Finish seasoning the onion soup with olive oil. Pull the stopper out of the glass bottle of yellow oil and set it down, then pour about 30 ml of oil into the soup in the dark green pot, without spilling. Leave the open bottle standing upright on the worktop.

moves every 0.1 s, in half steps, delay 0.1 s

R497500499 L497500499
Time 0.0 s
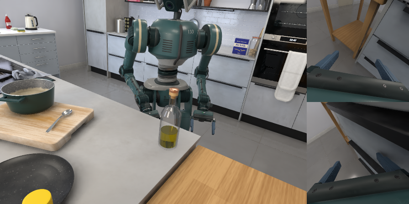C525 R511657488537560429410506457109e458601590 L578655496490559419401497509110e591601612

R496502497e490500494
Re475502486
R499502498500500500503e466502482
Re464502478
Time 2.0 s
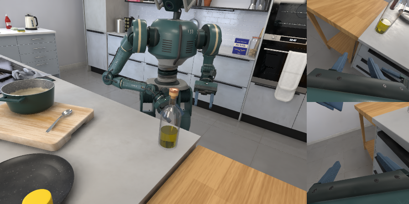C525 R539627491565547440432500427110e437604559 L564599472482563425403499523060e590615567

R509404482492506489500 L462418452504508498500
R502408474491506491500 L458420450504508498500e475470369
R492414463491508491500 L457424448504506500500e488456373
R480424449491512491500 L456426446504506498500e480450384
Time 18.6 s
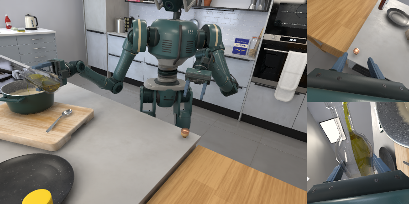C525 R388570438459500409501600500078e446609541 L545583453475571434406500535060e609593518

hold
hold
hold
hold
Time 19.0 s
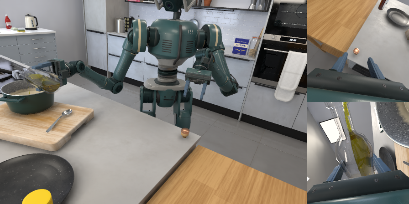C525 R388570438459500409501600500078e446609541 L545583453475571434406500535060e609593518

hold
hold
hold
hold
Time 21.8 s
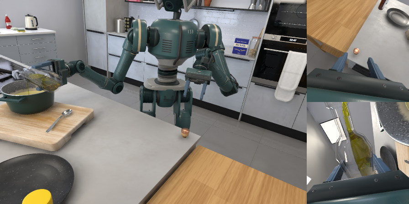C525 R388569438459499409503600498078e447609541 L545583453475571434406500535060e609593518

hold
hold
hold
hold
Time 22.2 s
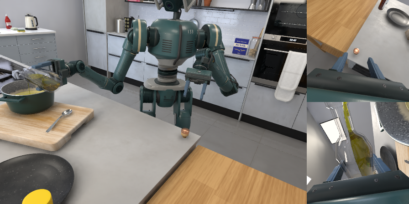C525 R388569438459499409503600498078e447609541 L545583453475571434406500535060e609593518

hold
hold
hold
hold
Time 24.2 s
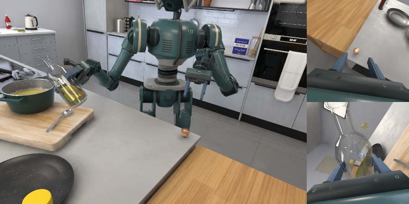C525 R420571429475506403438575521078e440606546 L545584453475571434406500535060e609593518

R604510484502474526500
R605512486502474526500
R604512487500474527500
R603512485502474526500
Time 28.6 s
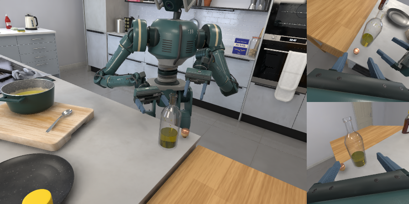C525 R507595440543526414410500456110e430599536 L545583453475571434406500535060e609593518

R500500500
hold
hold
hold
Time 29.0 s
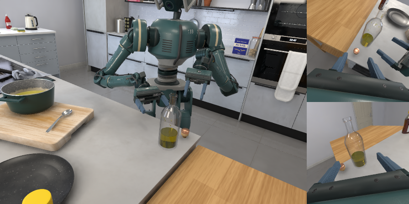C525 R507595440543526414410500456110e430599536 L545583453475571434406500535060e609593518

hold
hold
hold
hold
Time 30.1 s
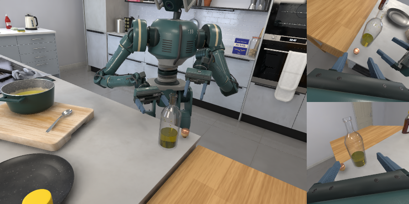C525 R507595440543526414410500456110e430599536 L545583453475571434406500535060e609593518

done
